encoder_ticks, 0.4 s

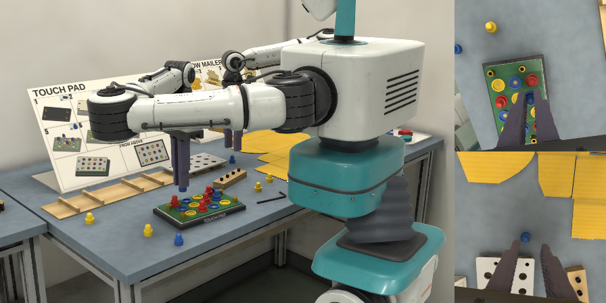R joints 97 35 -103 88 -83 82 -25, 512 -183 881, -1 0 -100, -97 23 1, 34. L joints 85 48 -83 120 89 -95 -31, 384 180 902, 0 0 -100, 97 -23 0, 12. Torso joints 327. Base. Camera -446 1027 1354, 60 -74 -30, -78 -63 0
3156,2449,879,3047,1102,2979,1758,34,3018,2592,1108,3413,3063,966,1694,12,327,0,0,2048

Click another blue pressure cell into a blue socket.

3120,2447,857,3030,1074,2935,1746,34,2999,2557,1072,3397,3024,1004,1714,0,327,0,0,2048
